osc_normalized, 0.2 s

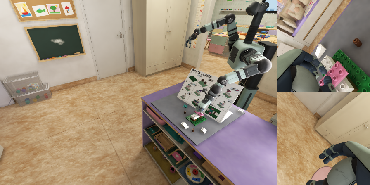R 523 -302 333, 0 0 -100, 50 -87 0, 47, tips 13 9 104, 20 69 105, 5 69 105, -8 34 55. L 455 598 75, 0 0 -100, -73 -68 0, 1, tips 15 -28 90, 15 -48 92, 5 -37 62, -8 -34 56. Base. Camera 702 1430 752, 22 -81 -55, -97 -24 -3

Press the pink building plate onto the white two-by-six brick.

[0.000, 0.000, 0.000, 0.000, 0.000, 0.000, -0.18, 0.000, 0.000, 0.000, 0.000, 0.000, 0.000, 0.000, 0.000, 0.000, 0.000, 0.000, 0.000, -0.004, 0.009, -0.016, 0.000, 0.000, 0.000, 1.00, 0.000, -0.015, -0.001, 0.001, -0.005, -0.001, 0.007, 0.000, -0.001, 0.000, 0.000, -0.008, 0.000, 0.000, 0.000]
